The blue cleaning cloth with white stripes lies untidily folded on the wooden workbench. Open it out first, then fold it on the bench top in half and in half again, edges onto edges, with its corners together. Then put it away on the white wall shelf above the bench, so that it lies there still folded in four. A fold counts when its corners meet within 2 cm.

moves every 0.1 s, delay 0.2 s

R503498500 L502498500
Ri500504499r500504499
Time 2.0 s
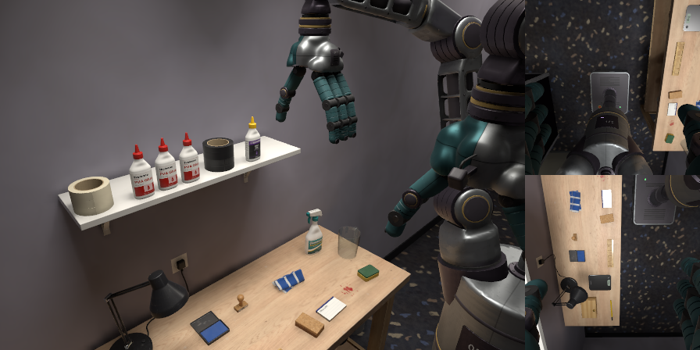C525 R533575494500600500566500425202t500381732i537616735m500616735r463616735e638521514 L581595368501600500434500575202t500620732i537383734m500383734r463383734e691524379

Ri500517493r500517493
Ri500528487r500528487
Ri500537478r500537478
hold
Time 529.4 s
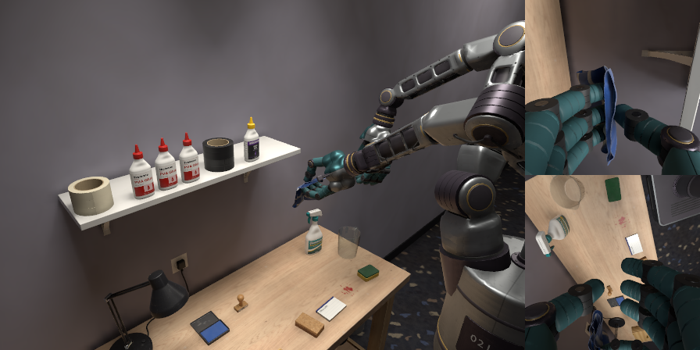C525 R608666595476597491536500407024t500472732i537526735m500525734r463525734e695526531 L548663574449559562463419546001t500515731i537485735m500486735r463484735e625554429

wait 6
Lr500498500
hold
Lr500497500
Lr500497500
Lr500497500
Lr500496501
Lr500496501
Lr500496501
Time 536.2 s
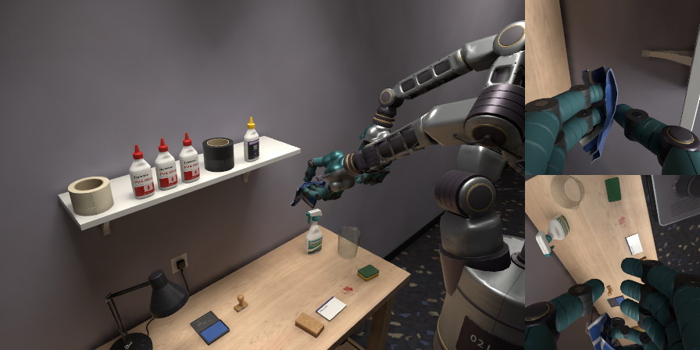C525 R608666595476597491536500407024t500472732i537526735m500525734r463525734e695526531 L548663574449559562463419546001t500515731i537485735m500486735r463436737e625554429

Lr500505500
Lr500505500
hold
Lr500504501
Lr500504500
Lr500504500
Lr500505500
hold
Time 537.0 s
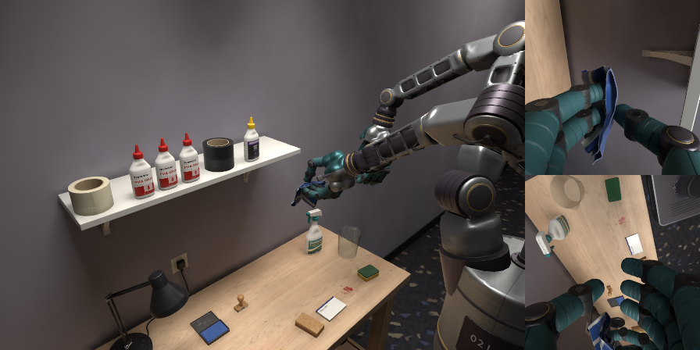C525 R608666595476597491536500407024t500472732i537526735m500525734r463525734e695526531 L548663574449559562463419546001t500515731i537485735m500486735r463444737e625554429

Lr500504500
Lr500504500
R499496503e499503508 L500492498r500504500
R494492510500501500500e500507515 L499482497501500501500r500504500
R490489515500502499500e500510521 L499473497r500504500
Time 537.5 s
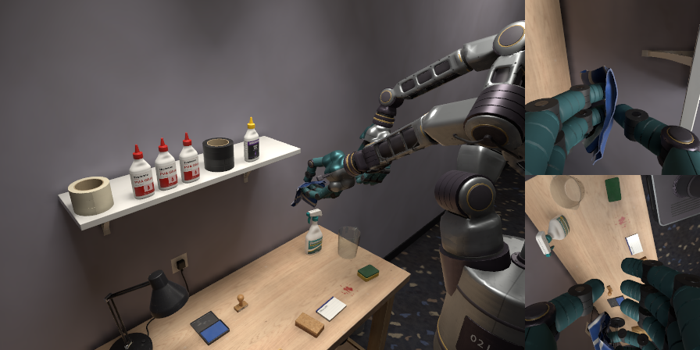C525 R608666595476597491536500407024t500472732i537526735m500525734r463525734e695526531 L548663574449559562463419546001t500515731i537485735m500486735r463449737e625554429

R489488517e500512523 L499471498501500501500r500504500
R489489518501501499500e500512522 L499470499502499501500r500504500
R490489517501502499500e500513522 L499471498r500504500
R489488516501502499500e496510520 L499471497501500501500r500504500
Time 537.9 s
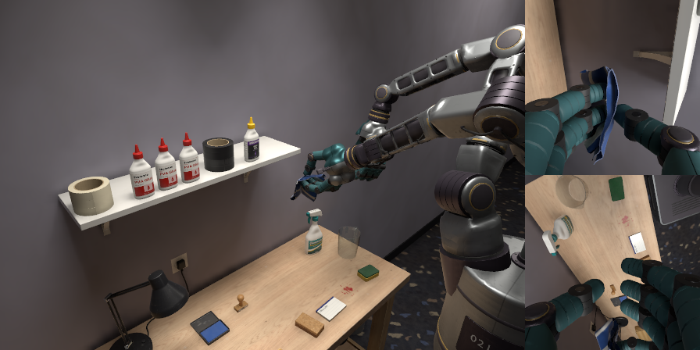C525 R604662601477597491534499406024t500472732i537526735m500525734r463525734e697529537 L547654574448557563464418545001t500515731i537485735m500486735r463454737e629548428

R489488517502502499500e489504515 L498470497501500502500r500504500
R489488517502502499500 L498472496501499502500r500504500
R488487516 L498471497502499501500r500504500
R489487515501501499500 L498471498r500504500
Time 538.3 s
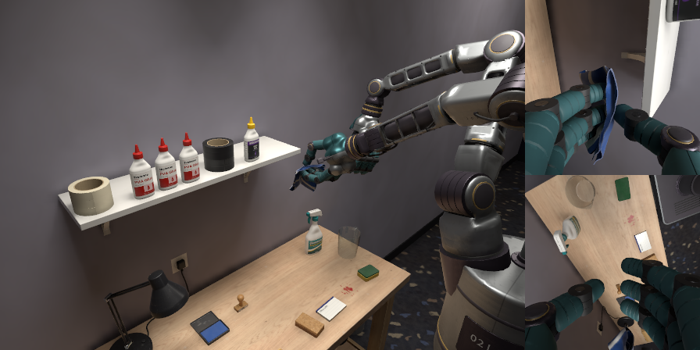C525 R600658609479597492532499405024t500472732i537526735m500525734r463525734e696533544 L546643573447555564465417543001t500515731i537485735m500486735r463458737e635542427

R490486516502502499500 L498471499501500501500r500504500
R490485516 L498471500501500502500r500504500
R491484515501500500500 L497473498r500504500
R491483513501499500500 L497471500501499501500r500505499
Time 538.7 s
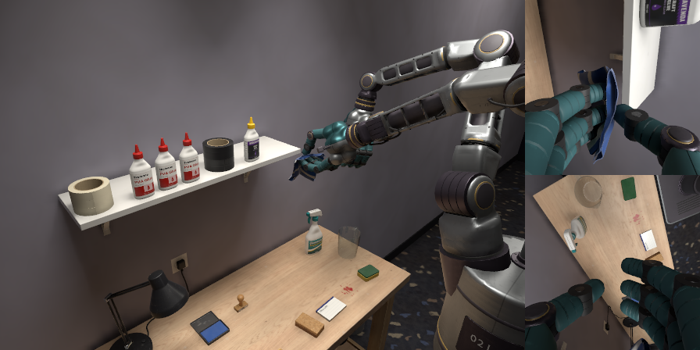C525 R595653616480598493530499405024t500472732i537526735m500525734r463525734e690533548 L545631573446553565466415541001t500515731i537485735m500486735r463463737e642536428

R491482513501498500500 L498470501501499502500r500505499e506496502
R492482513 L498471500501499502500r500505499e495502493
R491481512501499500500 L496472499501499501500r500504500
R491481511501499500500 L495472499r500504500
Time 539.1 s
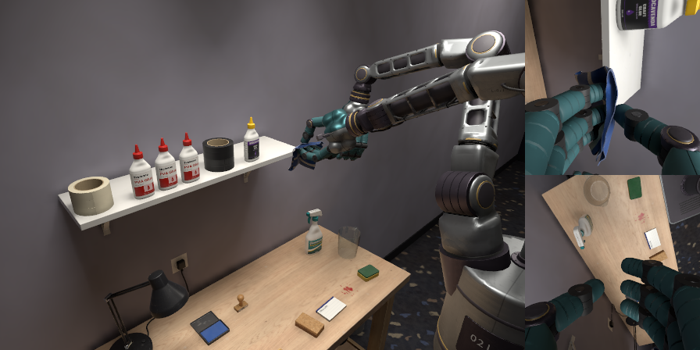C525 R591647622481598493531499405024t500472732i537526735m500525734r463525734e685534551 L543619574444551565467414539001t500515731i537485735m500486735r463468737e649531430

R492481511501498500500 L496471500502500501500r500504500
R492481512e485503509 L496472500r500505499
R492481512500499500500e484503509 L497471501502500502500r500505499
R492481512500499500500e484504511 L496471500502500501500r500505499
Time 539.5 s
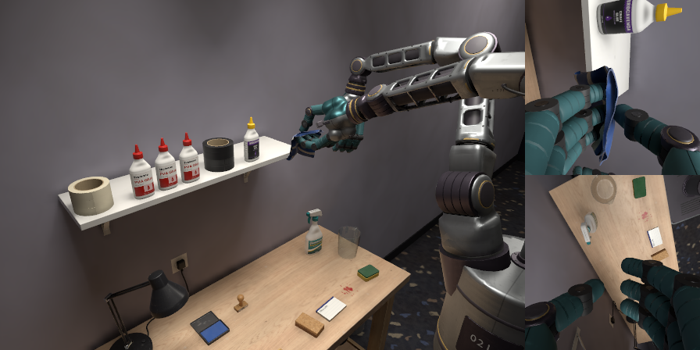C525 R586639628481598493533500406024t500472732i537526735m500525734r463525734e681535555 L541608574443550565468414538001t500515731i537485735m500486735r463473737e647532425

R493481512501498500500 L496470501502500501500r500505499
R494485509 L497477500502500501500r500505499
R497492503 Lr500504499
L501496498
